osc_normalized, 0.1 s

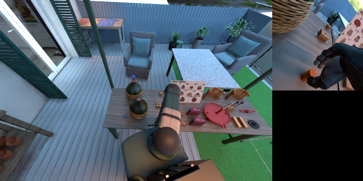R 301 -167 763, 0 0 -100, 79 -61 0, 36, tips 15 22 124, 21 72 125, 4 73 125. Base. Head -17 52. Camera 12 151 1804, 59 -18 -78, -29 -96 0

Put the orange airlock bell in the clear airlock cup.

[0.000, 0.000, -0.013, 0.000, 0.000, 0.000, 0.22, 0.000, 0.000, 0.000, 0.000, 0.000, 0.000, 0.000, 0.000, 0.000, 0.000, 0.000, 0.000, 0.000, 0.000]
